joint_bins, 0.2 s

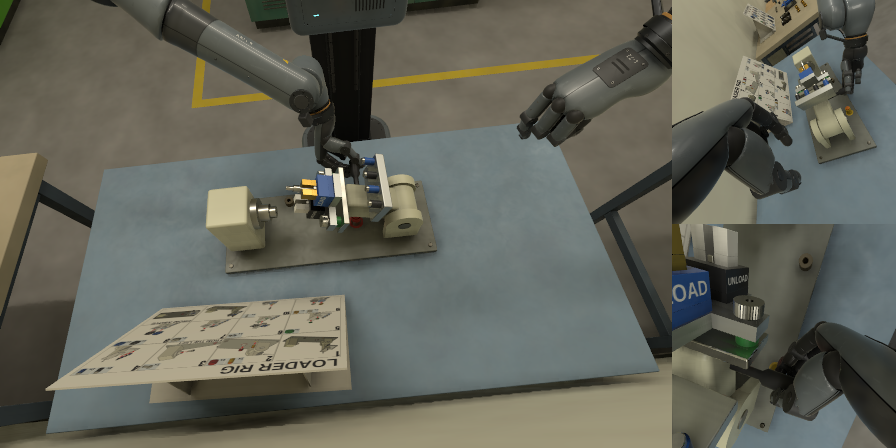R joints 107 64 -114 124 -107 36 20, 465 -26 102, 45 76 -47, 0 -53 -85, 9, tips 15 28 123, 24 56 124, 6 51 122, -14 42 56. L joints 73 73 -40 87 118 -88 -37, 590 244 343, 0 0 -100, -26 97 0, 19, tips 16 -22 124, 26 -71 125, 6 -44 75, -13 -40 66. Torso joints 558. Base. Camera 882 -75 752, -40 -1 -92, 10 99 -5

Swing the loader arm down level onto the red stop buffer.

124 131 124 129 117 115 134 1 128 127 129 128 127 127 128 127 127 128 128 128 128 128 128 128 128 128 128 51 128 128 128 128 128 128 128 128 128 128 128 128 128 128 128 128
